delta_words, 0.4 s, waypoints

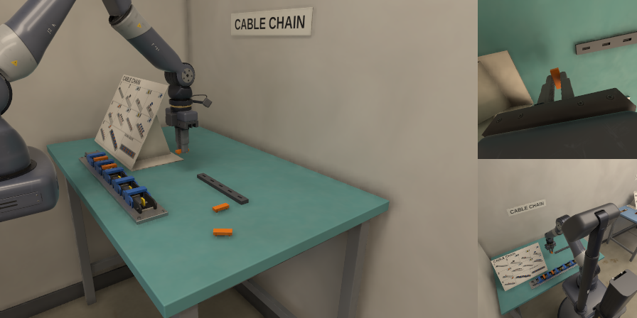R -173 327 1029, -1 100 -1, 67 0 -74, 15. Base. Camera 414, 0 33 94, 100 -1 0

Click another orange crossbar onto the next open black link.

R left 118 up 1 near 80 tipnear 2 cw 4 tipleft 2 close 15
